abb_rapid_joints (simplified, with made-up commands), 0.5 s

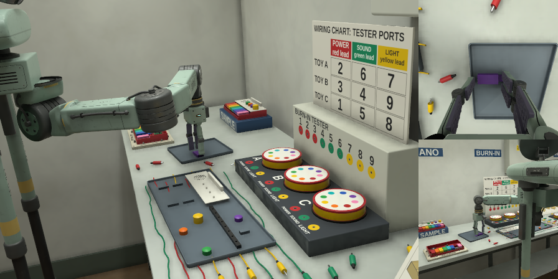R joints 41 94 -86 111 -85 93 -118, 674 116 37, 0 0 -100, -14 99 0, 54. Torso joints 618. Base. Camera 420 -1267 522, 20 93 -31, 97 -24 -9
MoveAbsJ [41.2,93.9,-85.7,111.3,-85.0,92.6,-117.9], v10, fine, tool0;
g_MoveTo 54.3;
Set_torso [617.8];
Set_base [0.0,0.0,0.0];

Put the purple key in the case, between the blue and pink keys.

MoveAbsJ [41.3,93.5,-86.4,111.4,-85.6,92.1,-117.8], v20, fine, tool0;
g_MoveTo 39.3;
